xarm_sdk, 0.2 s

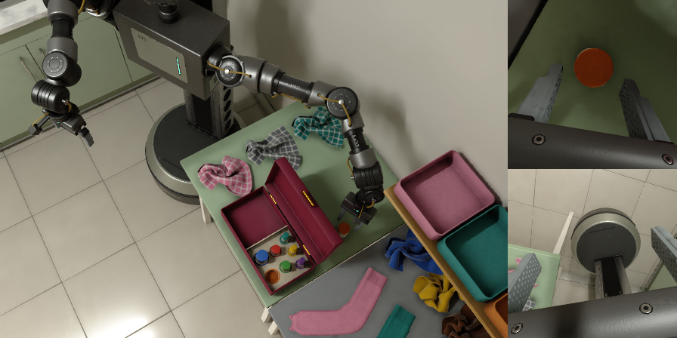R 540 -17 405, 0 0 -100, 0 -100 0, 110. L 231 834 84, 31 -3 -95, -12 -99 0, 58. Base. Camera 889 772 1753, -36 -18 -91, -51 86 3
right.set_servo_cartesian([540.0, -16.7, 405.1, 180.0, 0.0, 0.0])
right.set_gripper_position(850)
left.set_servo_cartesian([230.9, 834.2, 83.8, -179.9, -18.1, -6.8])
left.set_gripper_position(445)
base.move(0.0, 0.0, 0.0)

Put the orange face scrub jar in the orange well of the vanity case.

left.set_servo_cartesian([232.3, 833.9, 79.9, -179.9, -18.1, -6.8])
base.move(0.0, -0.2, 0.0)
